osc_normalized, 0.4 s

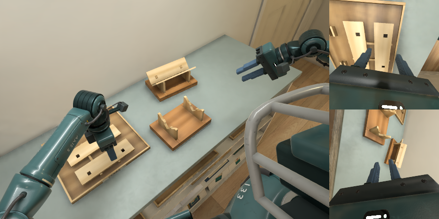R 471 -178 190, 43 61 -67, 39 55 74, 26. L 425 323 81, 0 0 -100, -98 -17 0, 69. Base. Camera 20 260 672, 63 -20 -75, -35 -94 -3

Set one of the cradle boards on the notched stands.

[0.000, 0.000, 0.000, 0.000, 0.000, 0.000, 0.52, -0.019, 0.136, -0.150, -0.007, 0.000, 0.232, -0.25, 0.000, 0.000, 0.000]
